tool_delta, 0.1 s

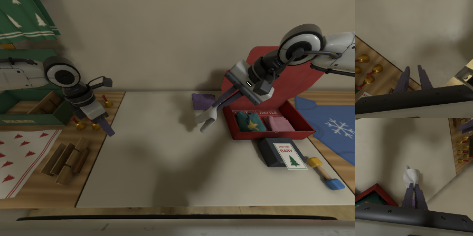R 157 321 335, -34 90 27, -71 -43 55, 8. L -287 410 277, 0 100 0, 76 0 -65, 28. Base. Head 0 50. Camera 552, 0 77 64, 100 0 0

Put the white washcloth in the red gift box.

R473482486499495510497 B500500500 E500500
